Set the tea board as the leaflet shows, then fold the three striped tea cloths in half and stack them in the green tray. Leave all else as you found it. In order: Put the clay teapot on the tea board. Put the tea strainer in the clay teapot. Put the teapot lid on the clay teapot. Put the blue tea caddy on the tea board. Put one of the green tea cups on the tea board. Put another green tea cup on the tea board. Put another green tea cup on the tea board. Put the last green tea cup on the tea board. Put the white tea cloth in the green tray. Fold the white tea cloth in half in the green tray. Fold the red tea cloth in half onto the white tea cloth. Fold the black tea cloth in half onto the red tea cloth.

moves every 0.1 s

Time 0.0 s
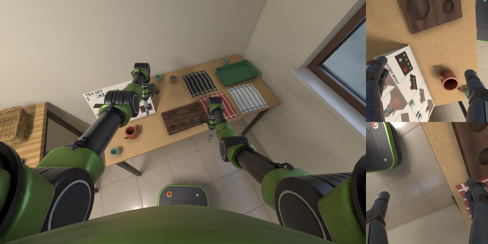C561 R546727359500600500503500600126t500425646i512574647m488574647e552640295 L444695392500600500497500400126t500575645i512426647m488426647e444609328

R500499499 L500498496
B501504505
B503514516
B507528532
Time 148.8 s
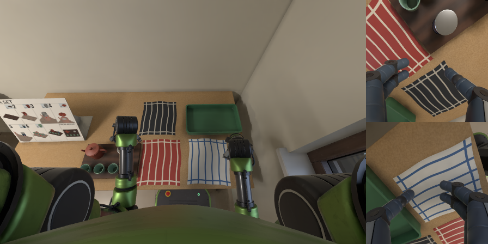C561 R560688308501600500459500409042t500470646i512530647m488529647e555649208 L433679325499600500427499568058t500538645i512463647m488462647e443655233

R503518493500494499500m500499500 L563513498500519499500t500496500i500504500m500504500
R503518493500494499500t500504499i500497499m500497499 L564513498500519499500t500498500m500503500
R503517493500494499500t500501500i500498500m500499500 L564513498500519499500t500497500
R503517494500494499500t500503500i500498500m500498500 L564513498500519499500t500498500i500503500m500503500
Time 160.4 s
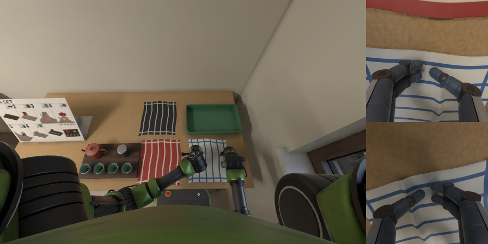C560 R562720304505600500480501402004t500491641i512512644m488513644e552646203 L515720306500600500504500600006t500510641i512486644m488487644e441656245

Rt500508497i500492498m500490498 L499502501t500492497i500509498m500509497
Rt500487506i500509504m500509504 Lt500512506i500492504m500492503
Rm500513506 Li500488505m500489504
Rt500489506i500507504 Lt500511506i500491505m500492504
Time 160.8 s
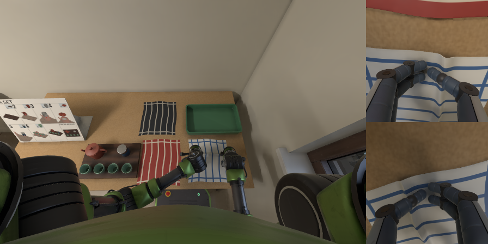C561 R562720304505600500480501402004t500489643i512511644m488509644e552646202 L515720306500600500504500600005t500511643i512490644m488489644e440656245

R499502498i500504502m500512505 Li500492504m500494503
Rt500499501i500501501m500505503 Lt500502501i500497502m500498501
Rt500503499i500497499m500499500 Lt500497499i500502500m500503500
Lt500496499
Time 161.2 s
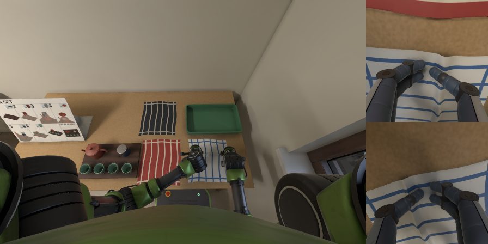C561 R567717303506600501480502402008t500487644i512513646m488510645e557643201 L520717305500600501504499600007t500512644i512489645m488488645e446652244

Rt500502500i500499500m500501501 Lt500498500i500501500m500501500
Rt500501500 Lt500500501i500499501
Rt500500501i500502501m500502501 Lt500502501
R500502499t500499500 L499502500i500498501m500499501
R500497502499500501500 L499497501499500500500t500503501
R500491505m500502501 L499490502
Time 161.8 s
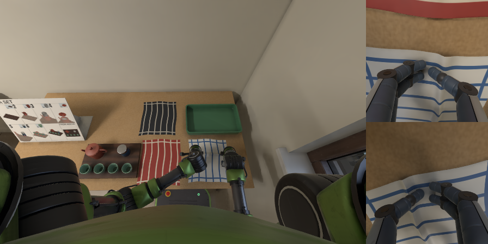C560 R562720304505600500480501402007t500487644i512512646m488510645e552646203 L515720306500600500504500600005t500511644i512490645m488489645e441656245

R500484506499500501500t500497501i500503501m500505502 L499484502t500505501i500495501m500496501
R499480504t500496501i500504501m500505501 L500480501499500500500t500505501i500495501m500496501
R499483501t500486501i500513501m500514501 L500484499t500514501i500486501m500487501
Rt500495500i500504500m500505500 L500490499t500505500i500495500m500495500
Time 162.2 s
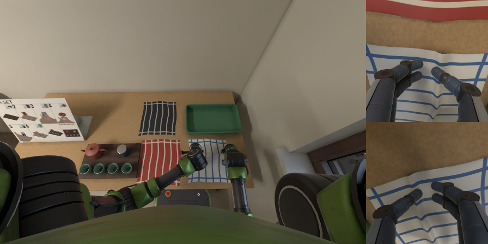C561 R565711305505600500481500402019t500481645i512517647m488517647e556642203 L518711306500600499503501600018t500518645i512483646m488483647e444652243

R500495499t500490500i500510500m500510500 L500495499t500510500i500489500m500490500
Rt500486500i500515500m500515500 Lt500514500i500485500m500485500
Rt500478500i500523500m500523500 Lt500522500i500477500m500477500
Rt500482500m500519500 Lt500519500i500481500m500481500
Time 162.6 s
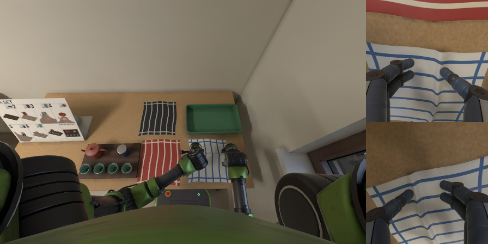C561 R562713306504600499480500402052t500465646i512534647m488533647e551646203 L515713307500600499504501600051t500535646i512467647m488467647e441656245

hold
Lt500505500i500495500
Ri500502500
R499500500t500496500i500505500m500504500 Lt500504500i500496500m500495500
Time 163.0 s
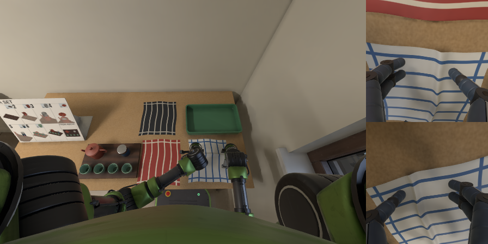C561 R562713305504600499480500402073t500454646i512544647m488545647e552646203 L515713307500600499504501600074t500546646i512455647m488455647e441656245

R499502500t500493500i500508500m500507500 L499502499t500507500i500493500m500492500
R499505500m500507500 L499505499
R500509499t500496500 L499510499
R500513499 L500513500
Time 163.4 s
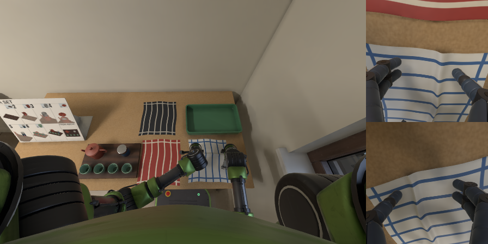C561 R562715305505600499480500402087t500448646i512551647m488552647e552647203 L515715306500600499504501600087t500553646i512449647m488448647e441656245

R500514499 L500514500
R500513500 L500513500
R500511500 L500511499
R499508500 L499508499
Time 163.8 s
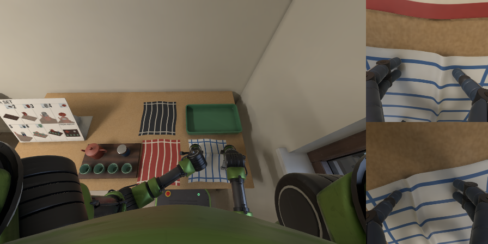C561 R562719306505600499480500402087t500447646i512552647m488552647e552647204 L515719307500600499504501600088t500553646i512449647m488448647e441656245

R499505499 L500505499
hold
hold
Li500499500
hold
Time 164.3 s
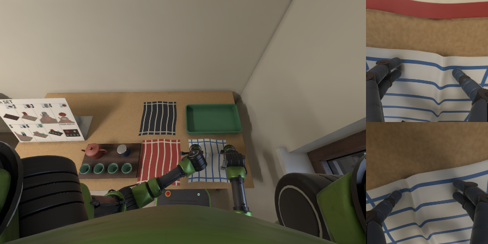C561 R567716305504600499480500402087t500447646i512552647m488552646e556644204 L520716306500600499504501600088t500553645i512448647m488448647e446652244

hold
Rt500504500i500497500m500496501 Lt500496500i500503500m500502500
Rt500515500i500489500m500487501 Lt500485500i500511500m500510500
Rt500526497i500481499m500479499 Lt500475498i500519499m500518499
Rt500526497i500481499m500477499 Lt500474497i500521499m500520499
R500504500t500521496i500483498m500476498 L499503500t500477496i500521498m500520498
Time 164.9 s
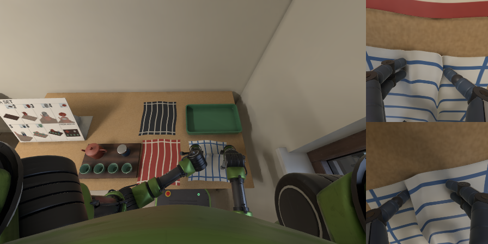C561 R567716304504600498480499402056t500468644i512537646m488546646e557644204 L520716306500600499504501600057t500533644i512460646m488459646e446652245

Rt500509498i500488498m500477498 L499503501t500489498i500517499m500516499
Rt500502500i500494499m500482499 Lt500497500i500510499m500510499
Rt500491502i500505501m500491500 Lt500509502i500500501m500499500
Rt500485503i500511502m500497501 Lt500515503i500494501m500493501
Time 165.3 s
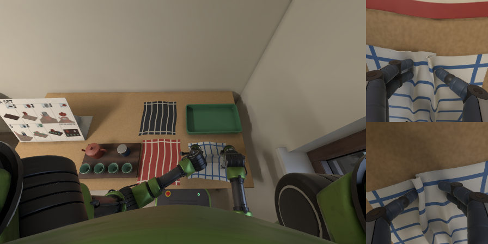C561 R567717305504600498480499402042t500475643i512528645m488541646e557644204 L520717306500600498504502600038t500524643i512469645m488470646e446652245

Rt500484502i500512501m500499501 Lt500517502i500491501m500490501
Rt500490502i500506501m500494501 L499503501500500500500t500509501i500494501m500494501
Rt500493502m500492501 Lt500507501i500495501m500496501
Rt500503500i500497500m500496500 Lt500501501i500499501m500500501
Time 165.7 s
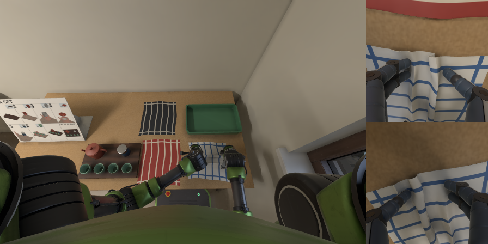C561 R567716305504600499480499402059t500464645i512537647m488544646e557644204 L520716306500600499504501600054t500536645i512465646m488465646e446652245

R500504501500500500500t500515497i500488498m500488499 Lt500495500i500504500m500504500
Rt500526492i500479495m500478497 Lt500485497i500511498m500511498
Rt500531488i500473493m500471495 L499504500499500500500t500473493i500520496m500520496
Rt500524491i500478494m500469495 Lt500469489i500525494m500525494
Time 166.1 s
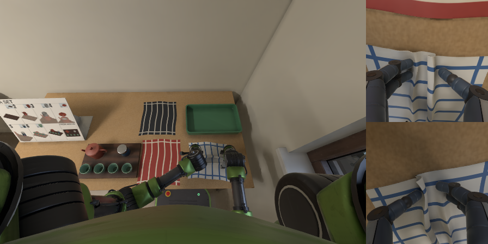C561 R567717304504600497480498402022t500488639i512518643m488535645e556644204 L520717306500600498504502600033t500523642i512473645m488472645e446652245

Rt500512497i500487498 Lt500477491i500522495m500523494
R501501501t500502503i500494501m500489499 Lt500488496i500514497m500515496
R500500499500500499500t500496505i500499502m500498501 Lt500499503i500506500m500506500
Rt500495505i500500502m500499502 Lt500501504i500504501m500503501
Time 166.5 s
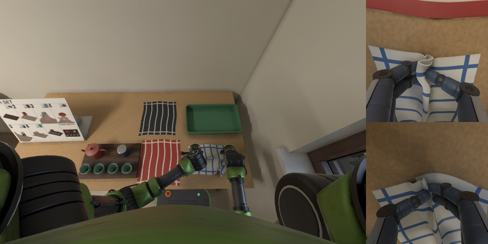C561 R562720306504600498480499402000t500497638i512509642m488516643e551647205 L515720307500600498504502600000t500505637i512488642m488489642e441656245

Rt500490505i500505502m500502502 L499501499499500500500t500508505i500498502m500497502
Rt500487506i500508504m500503503 Lt500512506i500494503m500493503
R500502500t500487505i500510504 Lt500513505i500492503m500492503
Rt500493503i500505503m500500502 Lt500505503i500496503m500497502
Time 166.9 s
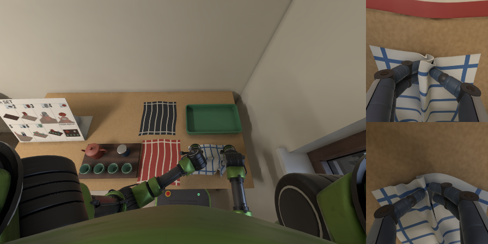C561 R567717305505600498480499402009t500488643i512512645m488517645e557644204 L520717306501600497504503600009t500513643i512487644m488486645e446652244

Rt500497501i500502501m500502501 Lt500497500i500501501m500503500
Rt500507498i500495499m500495499 Lt500487495i500509497m500510497
R500504499499500500500t500517492i500487495m500487495 Lt500477488i500517493m500518492
Rt500525486i500481491m500480492 Lt500477487i500519492m500519492
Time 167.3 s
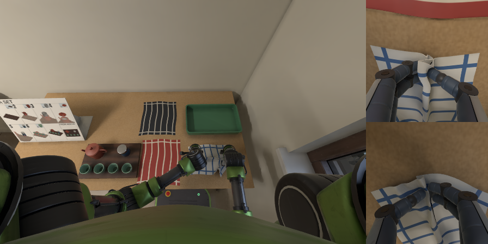C561 R567717305504600498480499402001t500493641i512508644m488515644e557644204 L520717306501600497504503600000t500507641i512489644m488491644e446652245

Ri500483492 Lt500481489m500517492
Rt500516491m500484493 Lt500483491i500518492
Rm500484494 L499503501i500519491m500517492
hold
Ri500483492
Rt500516491 L499503500
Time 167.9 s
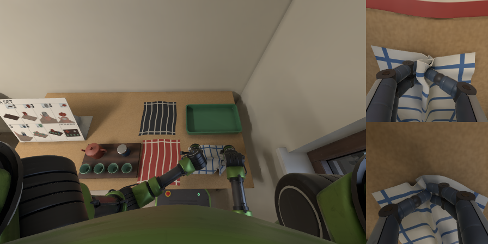C561 R567717305504600497480498402000t500498640i512507644m488511643e557644204 L520717306501600497504503600000t500504640i512490644m488491644e447652245

R501502501m500484493
Rm500483493
R501501501 L499502500
R501500501 L499501500
R501499501i500482491 L499500500
R501499501t500517490 L499499500
R501496501 L499497500i500519491
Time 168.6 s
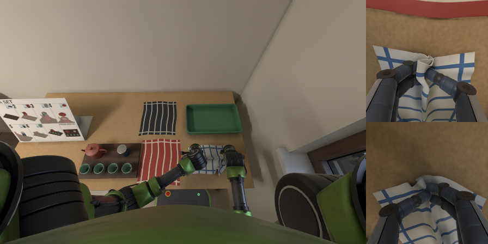C561 R562720306504600497480498402000t500498640i512507644m488510644e552647205 L515720307501600497504503600000t500504640i512490644m488492644e442656246

R500492500m500483492 L499493500t500483490
R500486500 L499487500
R500480500 L499481500
R500475500 L499475501i500519491
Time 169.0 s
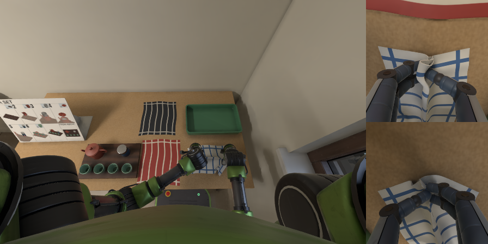C561 R562716306504600498480499402000t500498640i512507644m488510644e552647204 L515716307501600497504503600000t500504640i512491644m488492644e441656245

R500471501 L499471502
R500469503 L499469503
R500469505500501500500 L499469505m500517491
R500469507 L499469507
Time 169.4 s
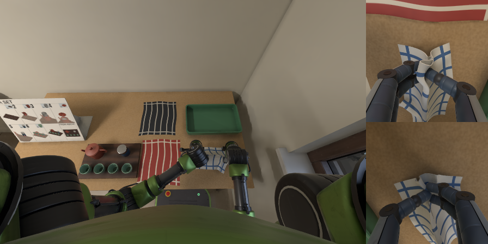C561 R562707307505600498480499402000t500498640i512507644m488510644e552647205 L515707308501600497504503600000t500504640i512491644m488492644e442656245

R500470508501502500500 L499470508501500501500
R500470510501502500500 L499470510m500517492
R500471511501503500500 L499471511502500500500
R500472511 L499472511
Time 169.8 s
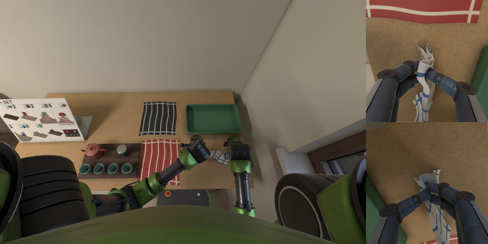C561 R562697310504600499478500402000t500498640i512507644m488510644e552648207 L515697311500600498504502600000t500504640i512491644m488492644e444656247

R500474511501502500500 L499474510502500500500
R500477510501502500500 L499477509
R500480508 L499481507
R500485506 L499486505
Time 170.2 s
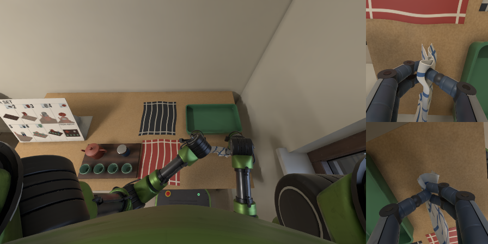C561 R562690313504600500476501403000t500498640i512507644m488510644e553650211 L515690314500600499504501600000t500504640i512491644m488492644e446656248

R500489504501501500500 L499490504
L499494502m500517491
hold
hold
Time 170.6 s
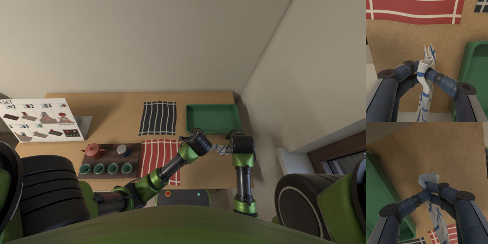C561 R565683314504600500476501403000t500498640i512507644m488510644e557646212 L518683314500600499503501600000t500504640i512491644m488492644e451651248

hold
hold
hold
hold
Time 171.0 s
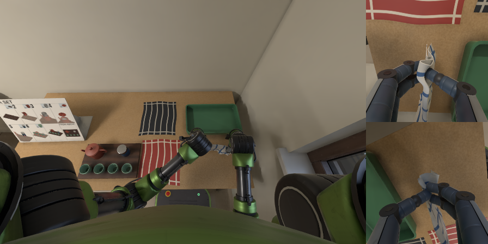C561 R562687314504600500475501403000t500498640i512507644m488510644e553651213 L515687315500600499504501600000t500504640i512491644m488492644e447656249

hold
hold
hold
hold
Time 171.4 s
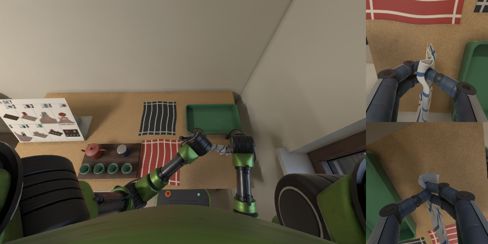C561 R562687314504600500475501403000t500498640i512507644m488510644e553651213 L515687315500600499504501600000t500504640i512491644m488492644e447656249

hold
R501498504 L501498504501500500500
R503496510501501500500 L502496510502499500500
R506493519503502500500 L505493519504499500500
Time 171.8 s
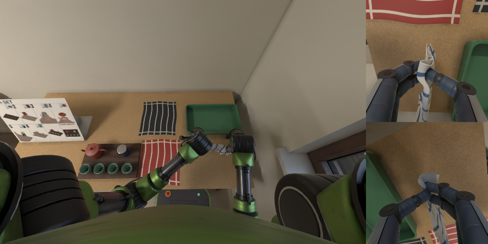C561 R562687315504600501475502403000t500498640i512507644m488510644e553651214 L515686316500600500504500600000t500504640i512491644m488492644e448656250

R508491527504503501500 L508492526505499500500
R511489535506503501500 L510490533506500500500
R512488540507503502500 L511488539507500500500
R513487543507503502500 L512486542507500500500
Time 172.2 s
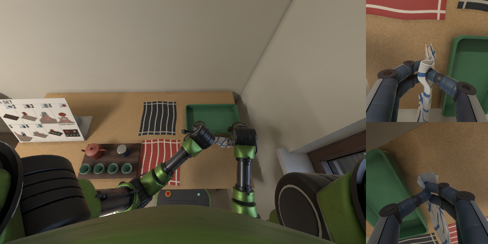C561 R565684325503600506472506404000t500498640i512507644m488510644e552653223 L518684326500600506504494600000t500504640i512491644m488492644e453655254

R513486543507504502500 L512485543507500500500
R513485543507504501500 L513485543507500500500
R514485543507504501500 L513485543508500500500
R513485543508504501500 L513486543508499499500
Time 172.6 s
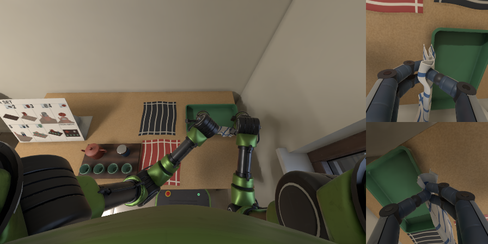C561 R572675339501599513468513406000t500498640i512507644m488510644e556651235 L525675339500599513502487599000t500504640i512491644m488492644e464649260

R512487544508504502500 L511487543508499499500
R510489544508503502500 L509490544508500499500
R508493545507502501500 L507494545508500500500
R505497546507501500500 L504498546508500500500
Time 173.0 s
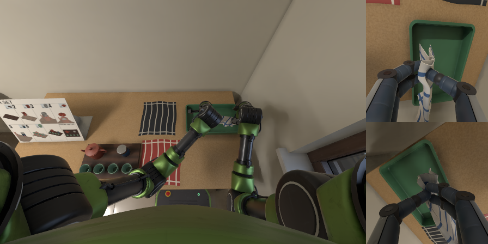C561 R575672354499598521465519408000t500498640i512507644m488510644e557652246 L529672354500598521502479598000t500504640i512491644m488492644e469646267

R503501547507501500500i500481491 L501502546508500500500
R500504546508501500500 L499505546508500500500
R499505546508500500500 L498506546508500500500
R499506546508500500500m500483492 L498506547508500500500
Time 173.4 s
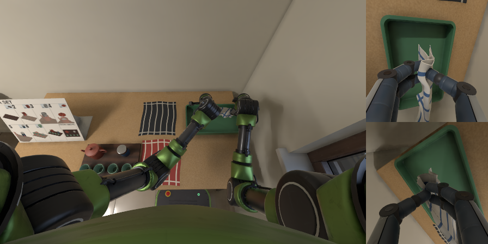C561 R576673369499596528464526410000t500498640i512507644m488509644e559651256 L529673369499596529502471596000t500504640i512491644m488492644e473643273

R499506546507500500500 L498506546507500500500
R499507546507500500500t500518489 L498506546507500499500
R499507546508500500500 L498507546507500499500
R499510545508500499500 L498511545508500499500
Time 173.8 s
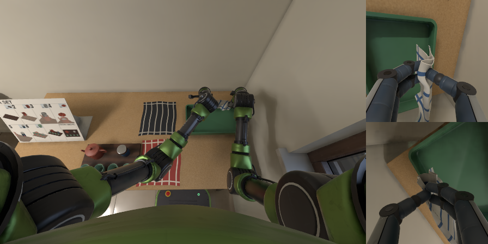C561 R576675385499594535464532413000t500498640i512507645m488509644e560649266 L529675384499594535502465594000t500504640i512491644m488492644e475639280

R499515541508500500500 L498516541508500500500
R499523531 L498524531
R499530520 L498531520
R499532509 L498532509
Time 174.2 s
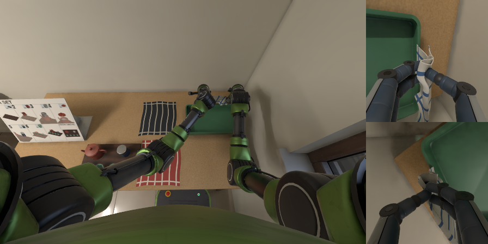C561 R576681396499591541464538415000t500498640i512507645m488509644e560646273 L529681396499591541502459591000t500504640i512491644m488492644e478635286

R499530503 L499529503
R499523499501500499500 L499523500
R499517498 L499517499
R499510498 L498511498
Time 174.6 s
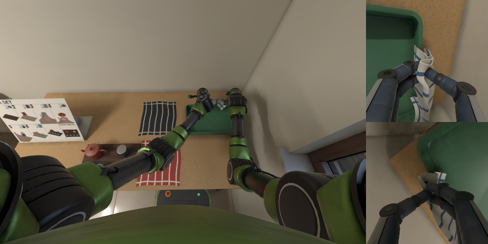C561 R575690398499591542464539415000t500498640i512507645m488509644e560646273 L529690397499591542502458591000t500504640i512491644m488492644e478634288

hold
hold
hold
L499500499
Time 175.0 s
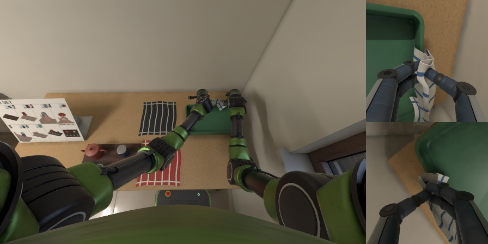C561 R575691398499591542464539415000t500498640i512507645m488509644e560646273 L529691397499591542502458591000t500504640i512491644m488492644e478634288

hold
hold
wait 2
R499499498501500498500
R499498498501500496500 L499498498499500499500
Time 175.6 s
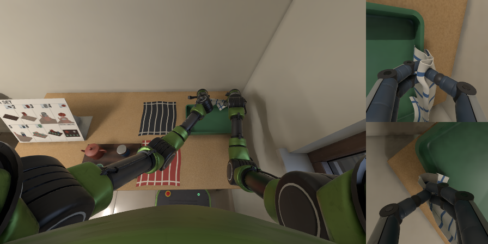C561 R575691398500591542464540415000t500498640i512507645m488509644e560646273 L529691397499591542502458591000t500504640i512491644m488492644e479634288

R499498497502501493500 L499497498497500499500
R498497497503501491500 L499496498495501498500
R497496496504501489500 L498496498494501498500
R497495496505500487500 L498496498493501498500
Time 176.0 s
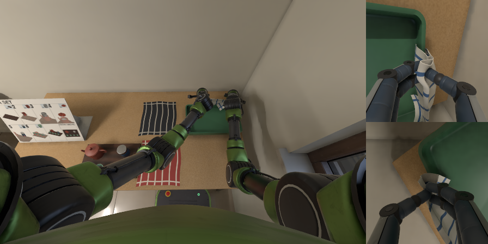C561 R575690397509589545468546417000t500498640i512507645m488509644e559647271 L529690396501593537502463593000t500504640i512491644m488492644e478634289

R497495496505501486500 L498495497492500498500
R497496496505501485500 L499495497492500498500
R497496496505501485500 L500494497492500498500
R497496496505501485500m500483492 L500495497492501498500
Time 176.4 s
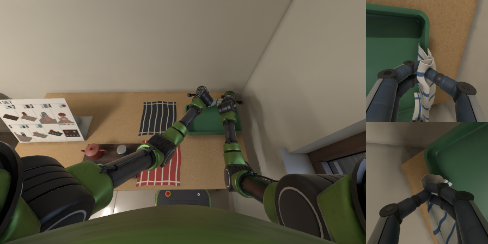C561 R575689396523583550475555420000t500498640i512506645m488509644e557648268 L529689396503596529501471596000t500504640i512491644m488492644e479633291

R497496497506501485500 L500494497492501498500
R498496496506501485500 L499494497492501498500m500517491
R497496496505500486500 L499495498493501498500
R498496497505500487500 L499496498493500498500
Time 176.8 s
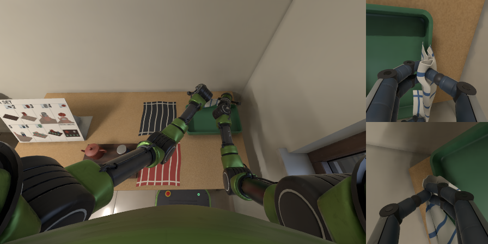C561 R574688395536575555484563424000t500498640i512506645m488509644e556649265 L529688395505598520502479598000t500504640i512491644m488492644e479631293

R498496497504501488500 L499496498494500498500
R499497498504501490500 L499496498495500499500
R499497498503501492500 L499497498496500499500
hold
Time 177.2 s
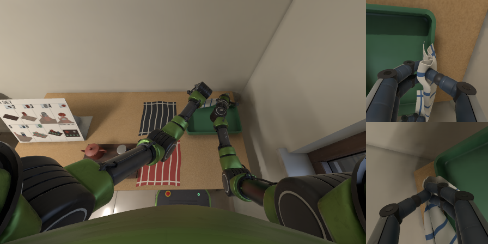C561 R574687395545569557491567426000t500498640i512506645m488509644e555649264 L529687394506599515502485599000t500504640i512491644m488492644e479629295

R499498499501500497500
hold
hold
L499498499
hold
